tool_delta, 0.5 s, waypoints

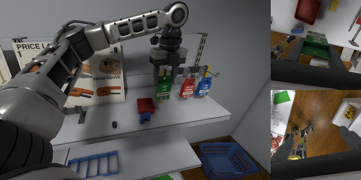R 518 133 -74, 0 100 0, 76 0 -65, 110. L 108 204 386, 0 100 0, 97 0 22, 55. Base. Head 41 32. Camera 377, 0 53 85, 100 0 0

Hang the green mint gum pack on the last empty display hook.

R500500500 L510583544500500502494 B500500500
